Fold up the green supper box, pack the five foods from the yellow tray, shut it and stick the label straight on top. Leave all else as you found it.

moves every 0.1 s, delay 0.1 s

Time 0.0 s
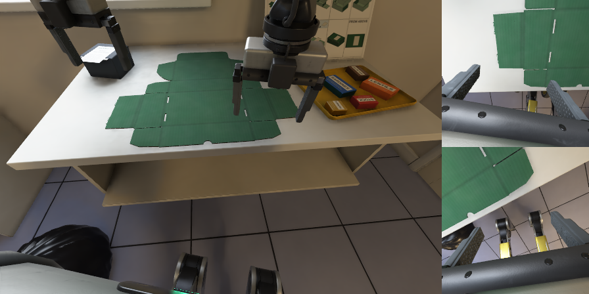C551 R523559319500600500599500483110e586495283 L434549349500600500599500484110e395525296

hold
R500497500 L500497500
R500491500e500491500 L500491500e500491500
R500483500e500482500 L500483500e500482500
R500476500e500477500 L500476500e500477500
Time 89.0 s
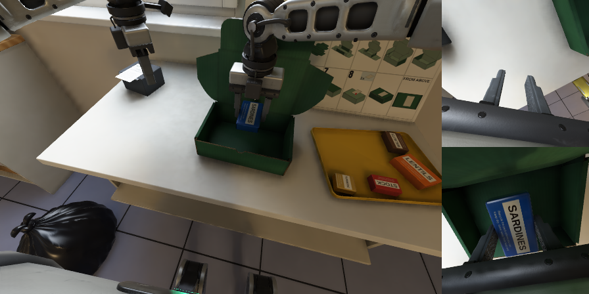C551 R514581343501600499596499473057e566511296 L453564360500600500547500412034e408520305

R463503510501502501500
R479501506
hold
hold
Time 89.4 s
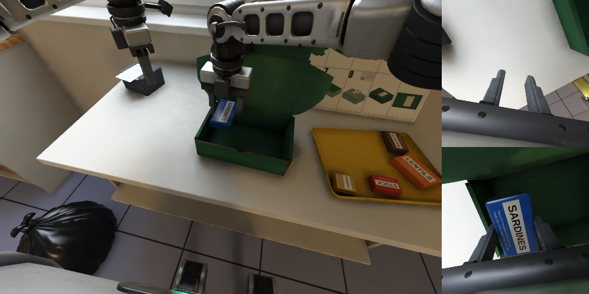C551 R504582345500600500596500471057e556514297 L453564360500600500547500411034e408520305

hold
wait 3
R501499501
hold
hold
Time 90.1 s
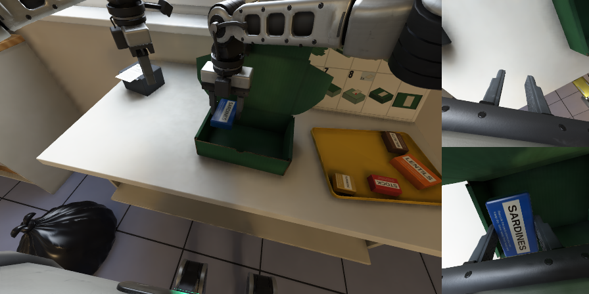C551 R504582346500600500596500471057e556514297 L453564360500600500547500412034e408520305

hold
R499517499
R498535499
R497543499
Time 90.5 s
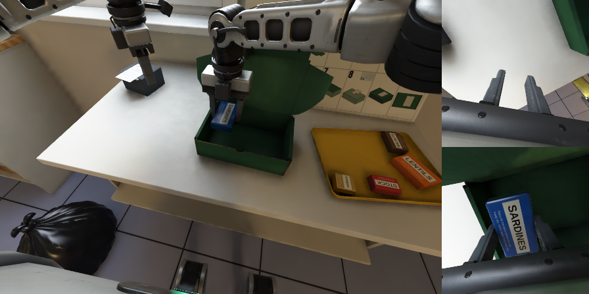C551 R504589345500600500596500471057e556518298 L453564360500600500547500412034e408520305

R498539500
R499532499
R500524499
R500513500
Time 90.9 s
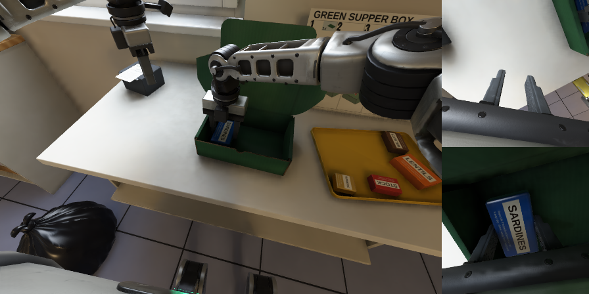C551 R503603345500600500596500471057e554526298 L453564360500600500547500412034e408520305

hold
hold
hold
R500500500500500500514
R500500500501500500506
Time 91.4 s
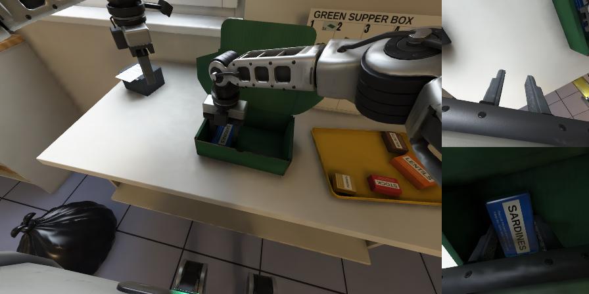C551 R503604345500600500596500471059e554527298 L453564360500600500547500412034e408520305

hold
hold
R500492500
R500477500
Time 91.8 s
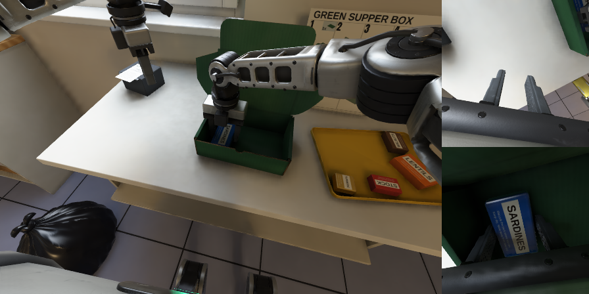C551 R503603345500600500596500471063e554526298 L453564360500600500547500412034e408520305

R500460500e502473499
R500447500499501499500e502468496
R514450496499506500500e517468495
R538466489500516500500
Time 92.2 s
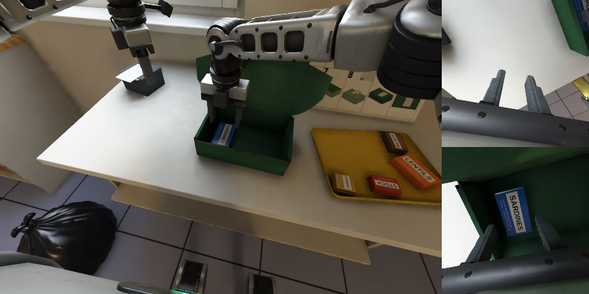C551 R505584345500600500595500468063e558514297 L453564360500600500547500411034e408521305

R559483483500524500500
R567494481500527500500
R569499481499528500500
R571499480499528500500
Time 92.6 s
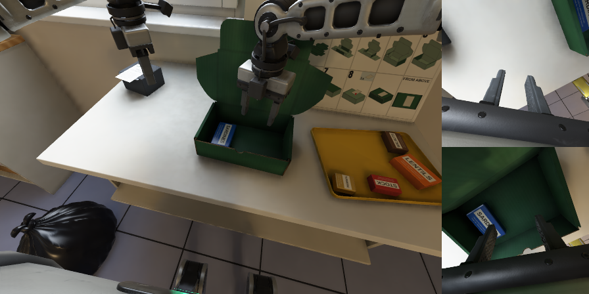C551 R531579337500600501577501436063e583506290 L453564360500600500547500411034e408520305

R572498479499528500500e554490467
R571498479500528500500e549491463
R569498480500530500500e544494461
R568499481499533500500
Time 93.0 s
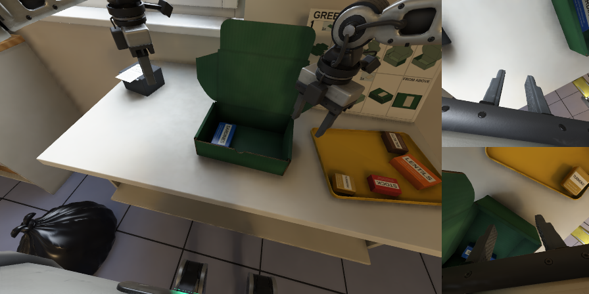C551 R561578329500600501544501410063e605502274 L453564360500600500547500411034e408521305

R566500482499536500500e537510462
R564503484499540499500e533515464
R560507486499542499500e528520467
R555510488500543500500e522519471
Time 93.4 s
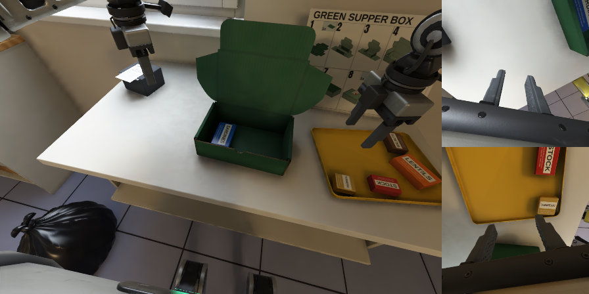C551 R588579322500600500488500401063e619508259 L453564360500600500547500411034e408521305

R552512489500543500500
R551510490500543499500e514516476
R550510490500543499500
R550511491500543500500
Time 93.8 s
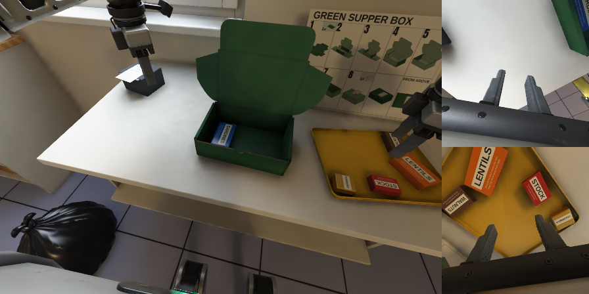C551 R610583318500600501431501427063e625515248 L453564360500600500547500411034e408521305

R546510492500540500500
R541509492500535500500
R530506494500525500500
R514502497500512499500
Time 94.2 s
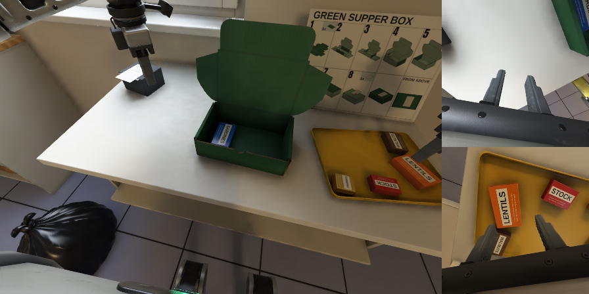C551 R627587315500600500405500470063e627518243 L453564360500600500547500411034e408521305

R503500500500503499500
hold
hold
R500512498500500500511
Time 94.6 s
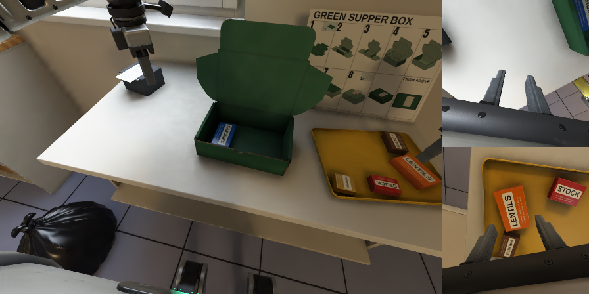C551 R628587314500600500404501473063e627518243 L453564360500600500547500412034e408521305

R501525496500501500500
R501531496
R501529499500501500500
R500525501
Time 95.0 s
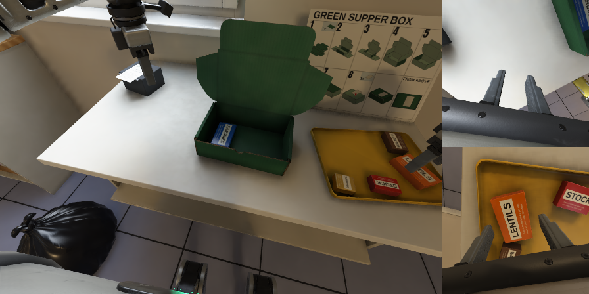C551 R628598313500600500403500474074e627522244 L453564360500600500547500412034e408521305

R500520501
R500511500
R500504500
hold
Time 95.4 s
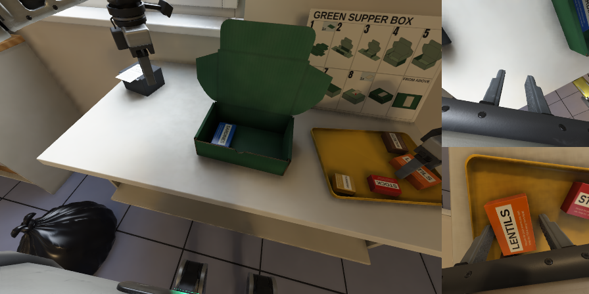C551 R628604313500600500403500474074e627523246 L453564360500600500547500411034e408521305

hold
R500500499500500500471
R500497498500499501500
R500484498500491501500
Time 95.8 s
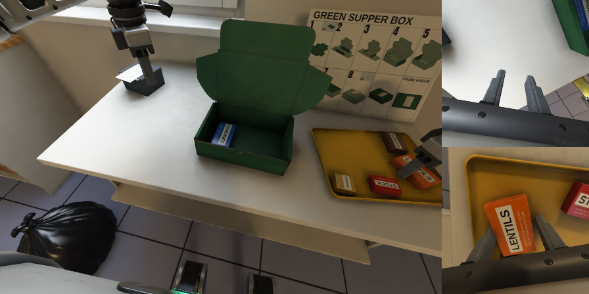C551 R628604313500600500403500474055e627523245 L453564360500600500547500411034e408521305

R499469499500481500500
R493456502500471500500
R484454504500464500500
R464464508500459500500
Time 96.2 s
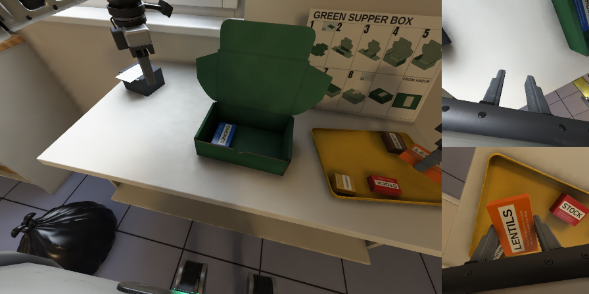C551 R625588314500600500421500439055e628520242 L453564360500600500547500412034e408521305

R446477511500458500500
R435485514499458500500
R433488516500458500500
R433491516500458500500e483487534
